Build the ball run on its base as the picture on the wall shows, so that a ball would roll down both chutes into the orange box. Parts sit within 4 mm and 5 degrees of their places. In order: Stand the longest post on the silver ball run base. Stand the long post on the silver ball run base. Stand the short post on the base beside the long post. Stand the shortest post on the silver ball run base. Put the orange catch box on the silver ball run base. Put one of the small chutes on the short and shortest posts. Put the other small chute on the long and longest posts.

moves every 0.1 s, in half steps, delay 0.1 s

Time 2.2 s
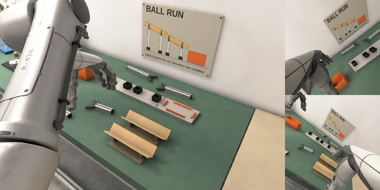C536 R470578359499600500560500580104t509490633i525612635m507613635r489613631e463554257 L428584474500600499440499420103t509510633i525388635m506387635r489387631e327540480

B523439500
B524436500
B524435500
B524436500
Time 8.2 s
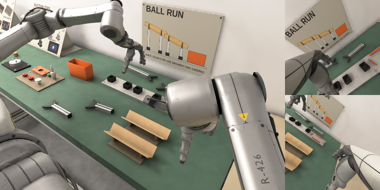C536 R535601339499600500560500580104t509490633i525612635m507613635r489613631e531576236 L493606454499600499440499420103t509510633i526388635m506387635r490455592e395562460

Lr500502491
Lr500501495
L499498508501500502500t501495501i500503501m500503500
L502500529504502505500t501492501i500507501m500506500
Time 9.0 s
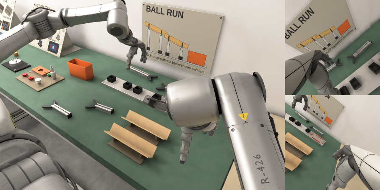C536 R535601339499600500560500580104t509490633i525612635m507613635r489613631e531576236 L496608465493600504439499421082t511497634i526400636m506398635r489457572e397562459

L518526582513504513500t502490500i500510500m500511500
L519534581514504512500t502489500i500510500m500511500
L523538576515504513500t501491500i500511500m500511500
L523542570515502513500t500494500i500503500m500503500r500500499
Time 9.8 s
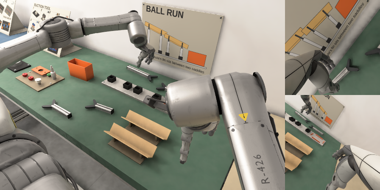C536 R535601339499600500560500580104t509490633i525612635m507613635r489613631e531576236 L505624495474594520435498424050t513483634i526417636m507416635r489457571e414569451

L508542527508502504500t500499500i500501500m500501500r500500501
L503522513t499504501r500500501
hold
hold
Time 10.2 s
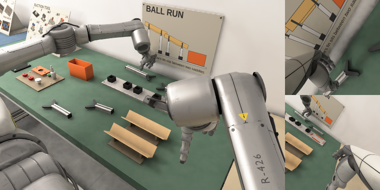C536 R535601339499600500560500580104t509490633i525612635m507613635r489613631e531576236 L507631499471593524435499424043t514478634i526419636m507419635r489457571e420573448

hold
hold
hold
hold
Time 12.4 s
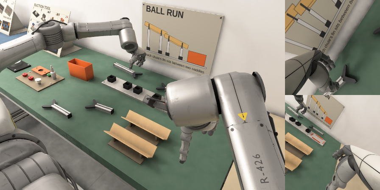C536 R535601339499600501560500580104t509490633i525612635m507613635r489613631e531576236 L492632505472593525433500425045t514480634i526419636m507418635r489457571e403573458

L475524507500502500500
L487538503
L490546503
L493532500
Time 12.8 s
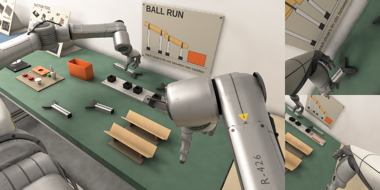C536 R535601339499600501560500580104t509490633i525612635m507613635r489613631e531576236 L486637507473593525432500426045t514480634i526419636m507418635r489457571e397576460

hold
hold
hold
L498500501t500498500i500502500m500501500
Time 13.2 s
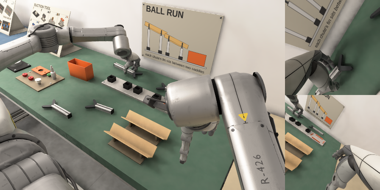C536 R535601339499600501560500580104t509490633i525612635m507613635r489613631e531576236 L485641507473593525432500426045t514480634i525418636m507418635r489457571e396578460

L500500503t501494500i500505500m500505500
Li500505500
Lt501495500i500505500m500505500
Lt501496500i500506500m500505500
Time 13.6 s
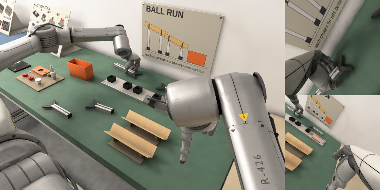C536 R535601339499600501560500580104t509490633i525612635m507613635r489613631e531576236 L486641507473593525432500426036t514475634i525422636m507423635r489457571e397578460

Lt501496500i500506500m500505500
Lt501496500i500506500m500505500
Lt501496500i500506500m500505500
Lt501496500i500506500m500505500
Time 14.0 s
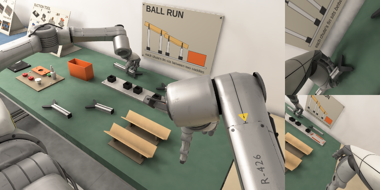C536 R535601339499600501560500580104t509490633i525612635m507613635r489613631e531576236 L486641507473593525432500426025t515470634i525428636m507429635r489457571e397578460

Lt501496500i501506499m500505500
Lt501496500i501507499m500505500
Lt500501500i500506500m501500500
L499498498t501491497i499504499m500504498r500500499
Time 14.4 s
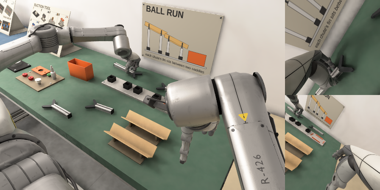C536 R535601339499600501560500580104t509490633i525612635m507613635r489613631e531576236 L486641507473593525432500426017t516467635i526434636m507434636r489457571e397578460

L497484500t503475491i498510496m499510495r500500497
L497464500t505462483i497516493m499517492
L496442498t504465484i497517493r500500497
L496432495t503474490i498513495m499513494r500500497
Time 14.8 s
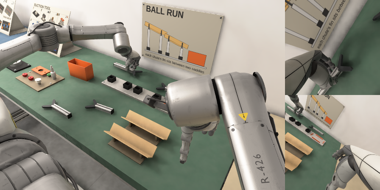C536 R535601339499600500560500580104t509490633i525612635m507613635r489613631e531576236 L486637507473593525432500426014t516464633i526435635m507434635r489456569e397576460

L497426492t503471488i497515494m498515493r500500497
L499426488t504467486i497517493m498517492r500500497
L498430484t504464483i497519492m499518491r500499497
L497434482t504464483r500499497
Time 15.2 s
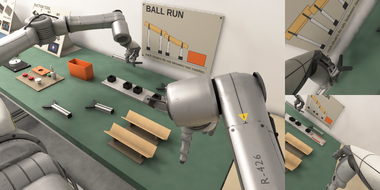C536 R535601339499600500560500580104t509490633i525612635m507613635r489613631e531576236 L486622505473593525432500426014t516464634i525435635m507434635r489456565e395569460

L495442481t504464483r500499497
L495450484t504464483
L496470488t504464483r500499498
L496488495t504464483
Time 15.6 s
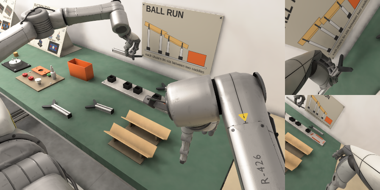C536 R535601339499600500560500580104t509490633i525612635m507613635r489613631e531576236 L485611502473593525432500426013t516465634i526435635m509434635r489455561e394562460

Lt504464483r500498499
Lt504464483
L496496498t504464483
L484490489496498495500t504464483
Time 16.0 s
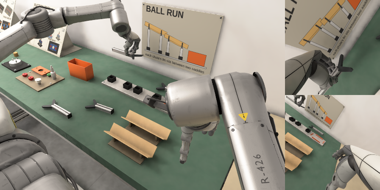C536 R535601339499600500560500580104t509490633i525612635m507613635r489613631e531576236 L485611502473593525432500426013t516464634i526435635m509434635r489453560e394561459

L473484481492498489500t504464483
L462480474485498484500t505464483e447508516
L460478470484498482500t505464483
L463478471485496484500t505464483
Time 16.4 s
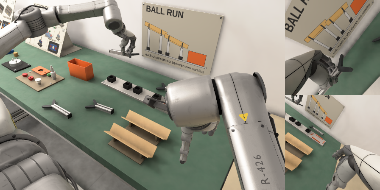C536 R535601339499600501560500580104t509490633i525612635m507613635r489613631e531576236 L480608497480596518433500425013t516465634i526435635m509434635r489453560e387561462

L469482476488498484500t505464483
L482488486t505464483
L491494494t505464483
Lt505464482m497518490
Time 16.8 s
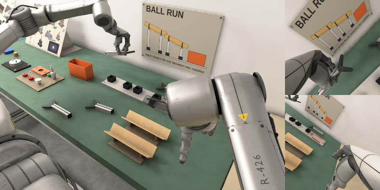C536 R535601339499600501560500580104t509490633i525612635m507613635r489613631e531577236 L476606493489599511434501425013t516465634i526435635m509434635r489453560e377562464

L497500500498498501500t505464482
Lt505464483
Lt505464483
Lt505464483
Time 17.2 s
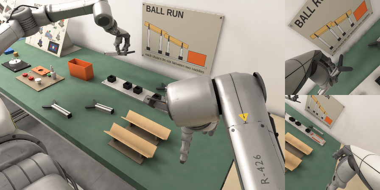C536 R535601339499600500560500580104t509490633i525612635m507613635r489613631e531577236 L476606493488599510435500424013t516464633i526435635m507434635r489453560e377562463

L495492496496500495500t505464483
L492488496492500489500t505464483m499518491
L488484497489498486500t505464483
L485482497488498484500t505464483
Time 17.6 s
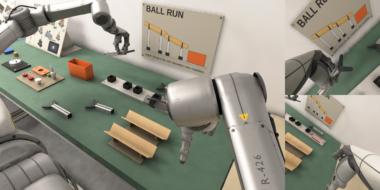C536 R535601339499600501560500580104t509490633i525612635m507613635r489613631e531577236 L475605492493600507435500424013t516464633i526435635m507434635r489453560e375562464

L486482495487498483500t505464483
L485484497487498483500t505464483
L484484495485496481500t505464483
L481482495484496479500t505464483
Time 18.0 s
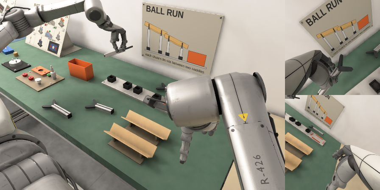C536 R535601339499600501560500580104t509490633i525612635m507613635r489613631e531577236 L473602491505600497436501423013t516464633i526435635m507434635r489453560e369564465

L481484495483496478500t505464483
L481484495481498479500t505464483
L481486492480498477500t505464483
L481488492482496476500t505464483
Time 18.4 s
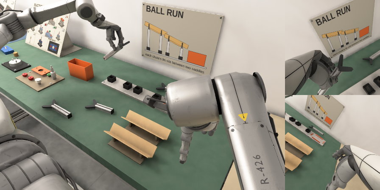C536 R535601339499600501560500580104t509490633i525612635m507613635r489613631e531577236 L470598490520597485438501421013t516464633i526435635m507434635r489453560e360567465

L481490492481496475500t505464483
L481492492481496475500t505464483
L480496493479496476500t505464483
L480498493479498476500t505464483
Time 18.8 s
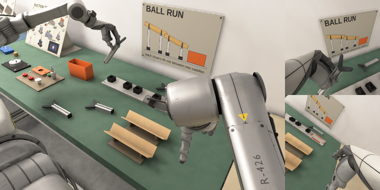C536 R535601339499600501560500580104t509490633i525612635m507613635r489613631e531577236 L468596488537589474441501419013t516464633i526435635m507434635r489453560e351572465

L482500493481498475500t505464483
L482502493482496476500t505464483
L484502492482496476500t505464483
L484502492482496476500t505464483
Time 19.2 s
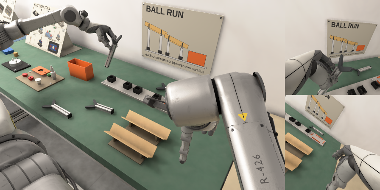C536 R535601339499600501560500580104t509490633i525612635m507613635r489613631e531577236 L465597486552577463443499418013t516464633i526435635m507434635r489453560e343579464

L484504492481498479500t505464483
L484506492481498479500t504464483
L487504493484498479500t504464483
L487506493485498481500t504464483
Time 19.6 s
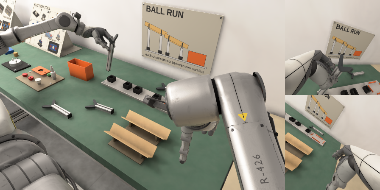C536 R535601339499600501560500580104t509490633i525612635m507613635r489613631e531577236 L463597484564563455444497417013t516464633i526435635m507434635r489453560e336586462

L487506493487498483500t504464483
L487506493487498483500t504464483
L490508493489498486500t504464483
L492506493490498487500t504464483
